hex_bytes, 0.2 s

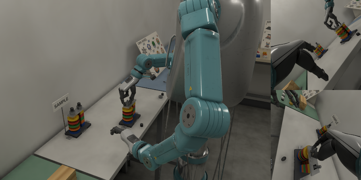R -41 585 1062, 0 100 0, -90 0 -44, 9, tips 10 30 124, 17 63 125, 7 45 63. L -57 627 782, -41 77 49, 49 64 -59, 96, tips 15 12 123, 21 -106 124, 4 -106 125. Base. Camera 710, 0 44 90, 100 0 0

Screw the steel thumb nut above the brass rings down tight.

8008008007F57FE836FFF800800800800800800800800800800800800800800800000800800800800800800800800800800800800
